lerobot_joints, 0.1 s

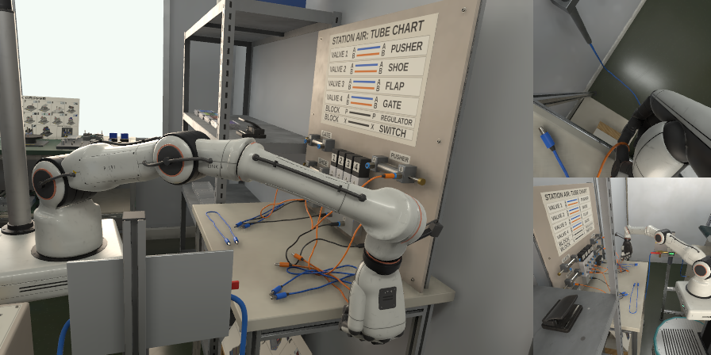R joints 51 67 35 -18 102 19, 603 -478 854, 22 75 -63, -9 -63 -78, 0, tips 24 58 155, 27 73 157, 9 61 100, -14 57 90, -30 56 81. Torso joints 469. Base. Camera 74 -988 1311, 46 85 -24, 88 -46 8
{"j1.pos": 50.6, "j2.pos": 66.6, "j3.pos": 34.6, "j4.pos": -17.9, "j5.pos": 101.6, "j6.pos": 18.6, "grip.pos": 0, "thumb_x.pos": 23.8, "thumb_y.pos": 57.8, "thumb_z.pos": 154.9, "index_x.pos": 26.6, "index_y.pos": 73.4, "index_z.pos": 156.5, "middle_x.pos": 9.1, "middle_y.pos": 61.1, "middle_z.pos": 100.3, "ring_x.pos": -13.9, "ring_y.pos": 57.0, "ring_z.pos": 89.9, "little_x.pos": -29.9, "little_y.pos": 56.1, "little_z.pos": 80.5, "t1.pos": 468.5, "forward.pos": 0.0, "left.pos": 0.0, "turn_left.pos": 0.0}

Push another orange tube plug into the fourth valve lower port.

{"j1.pos": 51.3, "j2.pos": 70.3, "j3.pos": 26.8, "j4.pos": -20.7, "j5.pos": 107.4, "j6.pos": 16.0, "grip.pos": 0, "thumb_x.pos": 24.8, "thumb_y.pos": 64.7, "thumb_z.pos": 151.6, "index_x.pos": 27.7, "index_y.pos": 67.1, "index_z.pos": 153.1, "middle_x.pos": 9.1, "middle_y.pos": 61.3, "middle_z.pos": 96.8, "ring_x.pos": -13.9, "ring_y.pos": 57.0, "ring_z.pos": 85.9, "little_x.pos": -29.2, "little_y.pos": 57.1, "little_z.pos": 77.7, "t1.pos": 468.5, "forward.pos": -0.1, "left.pos": 0.1, "turn_left.pos": 0.0}
